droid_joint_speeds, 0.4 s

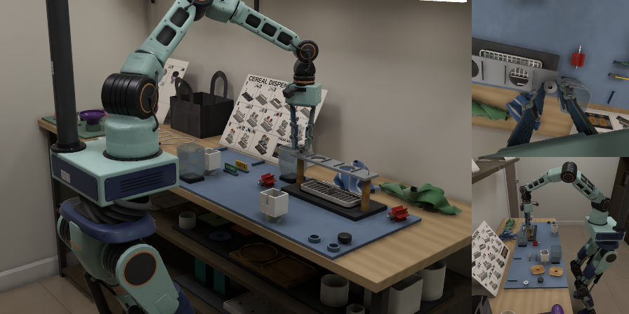R joints -25 49 -50 88 41 62 120, 576 -67 162, 0 0 -100, -43 90 0, 27. Torso joints 390. Base. Camera -706 -1271 669, 62 73 -30, 76 -65 1

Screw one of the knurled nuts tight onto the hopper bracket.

[0.00, 0.00, 0.01, 0.01, 0.00, -0.01, -0.01, 0.89, 0.000, 0.000, 0.000, 0.000]
